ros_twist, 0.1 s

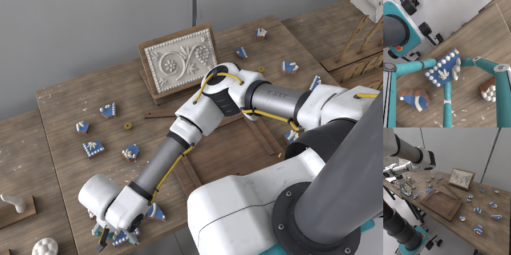R 250 238 19, 1 0 -100, 90 44 1, 50, tips 0 -32 199, 27 17 199, -27 16 199. Base. Camera -75 159 997, 50 -21 -84, -38 -93 0

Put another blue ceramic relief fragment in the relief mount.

twist: {linear: {x: 0.024, y: -0.065, z: 0.160}, angular: {x: -0.04, y: 0.02, z: 0.22}}
gripper: {position: 0.035}
thumb: {thumb_x: 0.000, thumb_y: 0.000, thumb_z: 0.000}
index: {index_x: 0.000, index_y: 0.000, index_z: 0.000}
middle: {middle_x: 0.000, middle_y: 0.000, middle_z: 0.000}
cmd_vel: {linear: {x: 0.000, y: 0.000}, angular: {z: 0.00}}
